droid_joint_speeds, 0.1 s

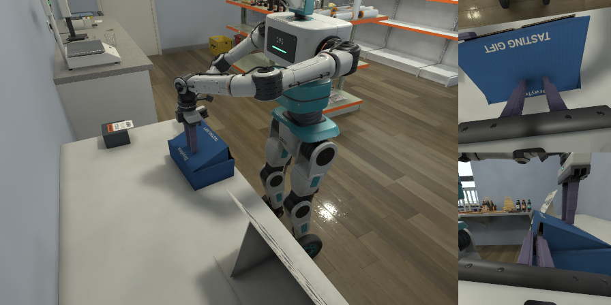R joints 42 39 -74 60 -16 75 -112, 441 -80 886, -9 100 0, 98 8 -18, 7. L joints 86 10 -98 65 90 -81 59, 545 47 902, 0 0 -100, -7 100 0, 40. Torso joints 408. Base. Camera 761 954 1522, -31 -75 -58, -92 39 -1

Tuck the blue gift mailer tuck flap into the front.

[0.01, 0.04, 0.01, -0.01, 0.00, 0.05, 0.01, 0.93, 0.00, 0.00, 0.00, 0.01, 0.00, 0.00, 0.01, 0.68, 0.000, 0.000, 0.000, 0.00]
